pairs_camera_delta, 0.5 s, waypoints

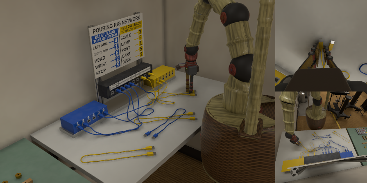R 336 -9 1873, 6 90 44, 14 43 -89, 14. Base. Camera 864, -6 -89 -44

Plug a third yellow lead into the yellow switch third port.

position x=-12 y=-39 z=+20 rotation rx=-1.3 ry=-19.1 rz=-9.7 grip=-6 | base forward=+0 left=+0 turn_left=+0.0
